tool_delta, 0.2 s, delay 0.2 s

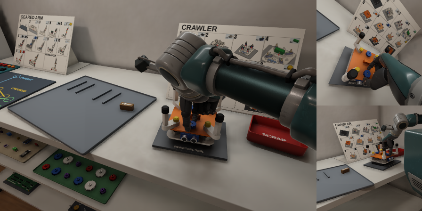R 85 296 395, 0 100 -1, 54 0 84, 16, tips 16 25 124, 16 68 126, 6 44 63, -10 42 56, -22 41 51. Camera 377, -1 53 85, 100 1 0

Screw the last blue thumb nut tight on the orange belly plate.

R501501499499500411501t499499500i499502500m500498508r500499506l501499505
